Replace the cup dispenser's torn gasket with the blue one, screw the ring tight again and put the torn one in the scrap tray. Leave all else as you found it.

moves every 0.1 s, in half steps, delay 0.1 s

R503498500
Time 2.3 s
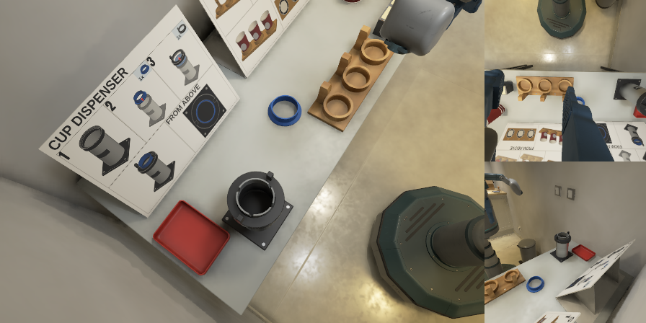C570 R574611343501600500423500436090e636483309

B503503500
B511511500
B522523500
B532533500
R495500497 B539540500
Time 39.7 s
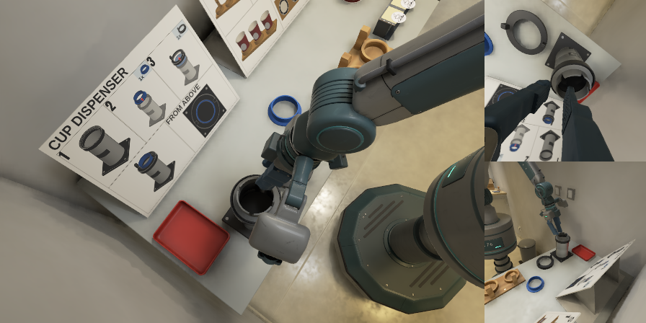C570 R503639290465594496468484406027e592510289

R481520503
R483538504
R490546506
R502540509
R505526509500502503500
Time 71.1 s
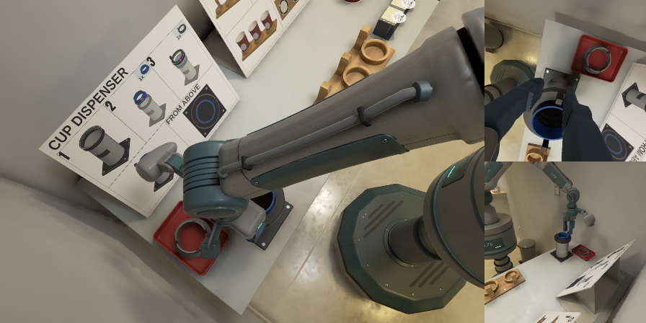C570 R488648274500600500418500558038e567530280

R514450507500460500500
R524458516500422500500
R529470525501396502500
R532482528501386502500
R533490527500382500500
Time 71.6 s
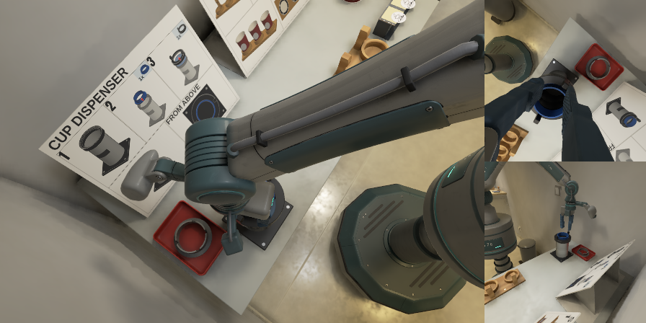C570 R491639277500600500401500515038e573524282

R533494527502380499500
R533496527502380499500
R532496525502380499500
R533496527502382499500
R533498527502382499500
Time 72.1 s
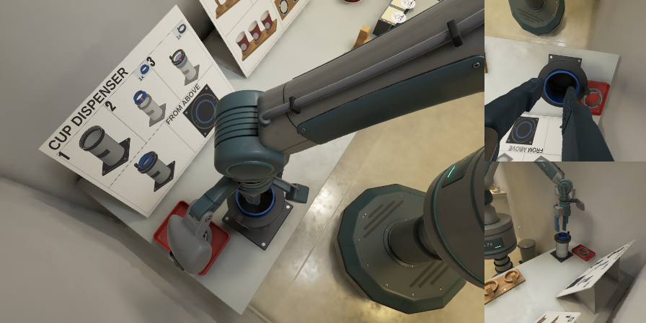C570 R499638284499600500438500421038e578519285

R532500528500380500500
R533502527500380497500
R533504527502380499500
R532510525502384499500
R527526522502402499500
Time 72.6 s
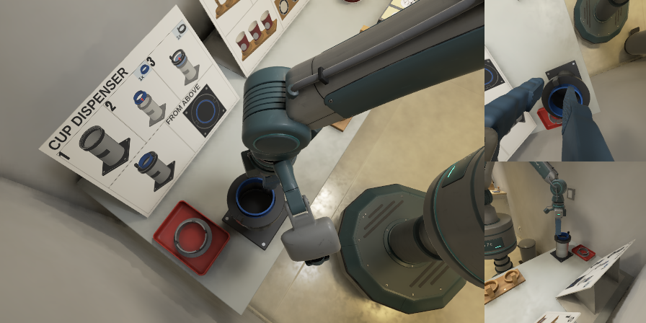C570 R506639291499600500538500408038e583516288

R518540519502424499500
R504546517502456499500
R492536515
R492520509
hold
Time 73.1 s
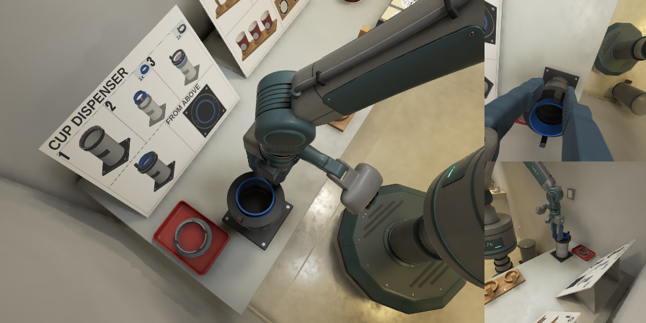C570 R509648296500600500582500443038e579519291

hold
hold
hold
R506498495500510500462
R511498491500524500500
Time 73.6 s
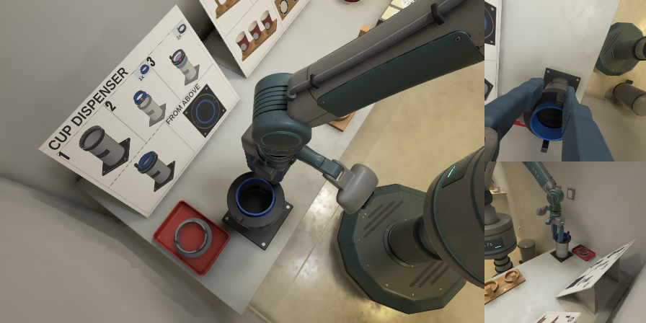C570 R508649296500600500582500442038e579519291

R516496481500542500500
R519496473498560501500
R522496461498580501500
R521498451498596501500
R513498444498606501500
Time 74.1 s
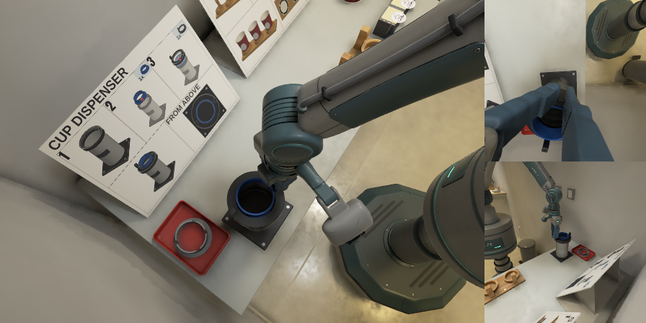C570 R512649291500600500550500414011e581518289

R504498442498608501500
R491498442498608501500
R482496445498606501500
R472496451498608501500
R464496457498608501500
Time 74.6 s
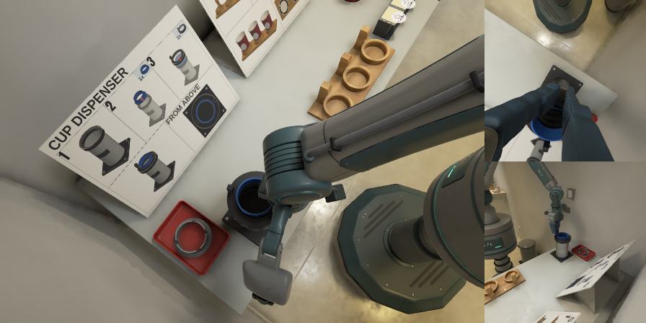C570 R511649278500600501458501409011e580518282

R456496466498608501500
R450496474498608501500
R447496487498608501500
R446496495497606503500
R451496504497596503500
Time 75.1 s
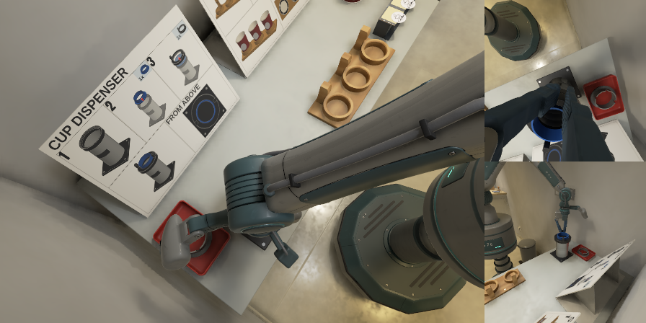C570 R499650270501600501401501483011e573525278

R458496512498586501500
R468496514498570501500
R475494513500556503500
R482494513500544503500
R485494513500536503500
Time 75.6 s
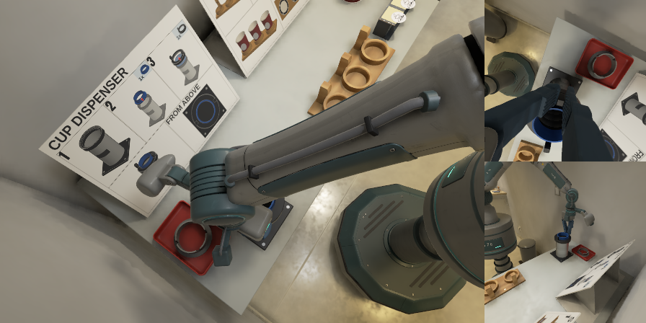C570 R490650273501600500414500550011e568530280

R488494510498530501500
R489494509498522501500
R491494508501514502500
R491494508501508502500
hold
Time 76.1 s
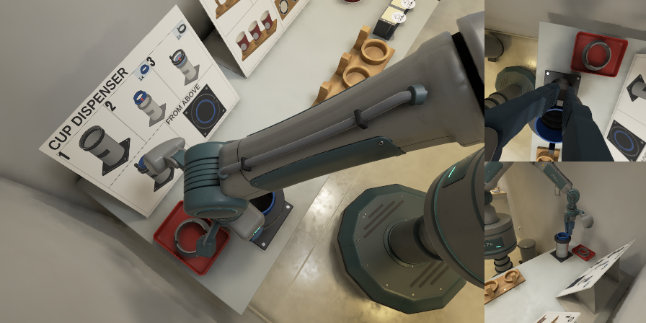C570 R488650274501600500426501568012e567532280

hold
R491494508500502503540
R489494509500502503540
R488492510501502502540
R488488510501502502540
R503480503500500500537
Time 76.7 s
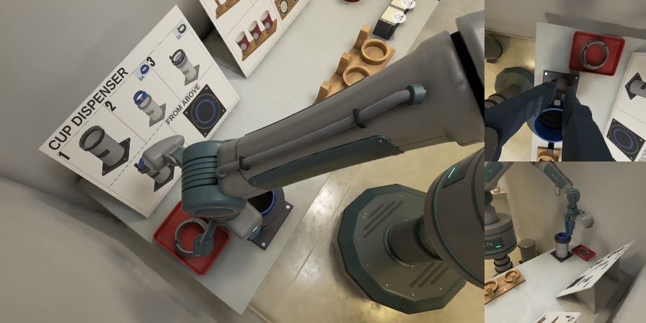C570 R486649275500600500427500569026e566532281

R509460498
R516432497500500506500
R523410499499500511500
R541396502498500520500
R558396504498498525500
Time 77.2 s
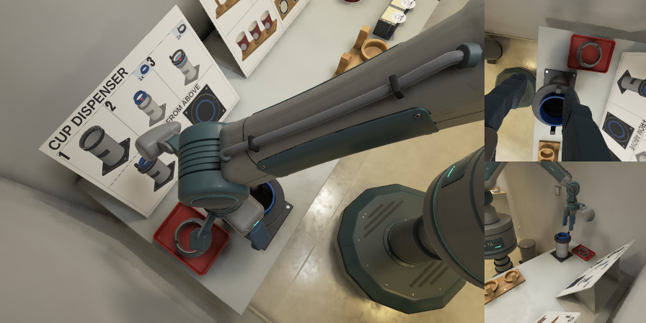C570 R488637276496600500428498569063e573524281

R568402503499498530500
R567412501499496530500
R555434500498496525500
R540454501499498517500
R521478500499500508500
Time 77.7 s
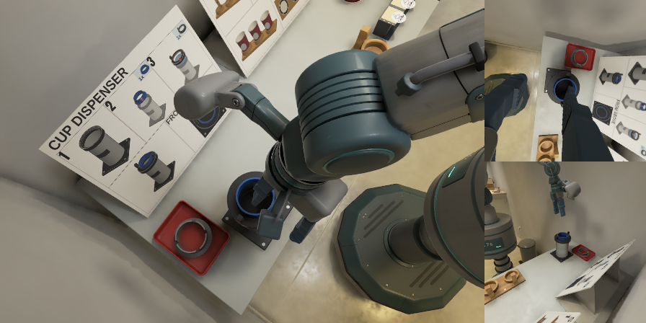C570 R503615276472596498429481567063e603504283

R508490501
hold
hold
hold
hold
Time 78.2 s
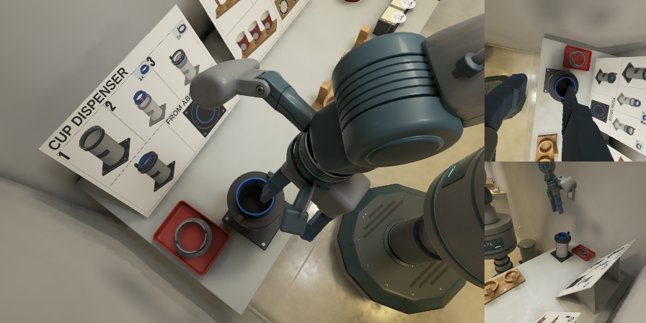C570 R505612276468595497430478568063e608502284

hold
hold
hold
hold
hold
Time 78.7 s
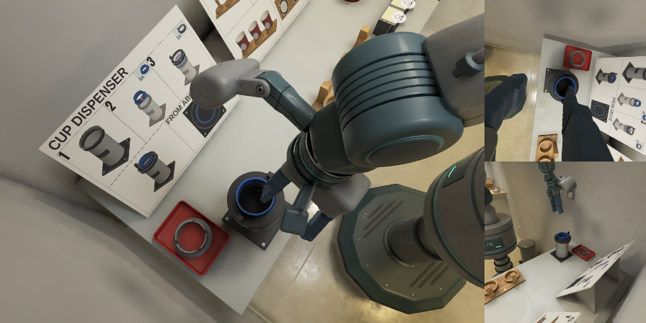C570 R505612276468595497429478568063e608502284

hold
hold
hold
hold
hold
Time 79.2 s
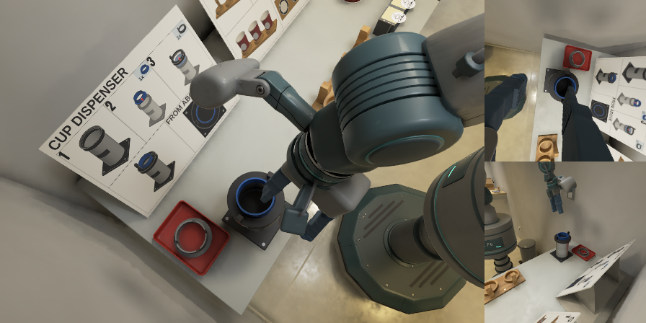C570 R505612276468595497429478568063e608502284

done
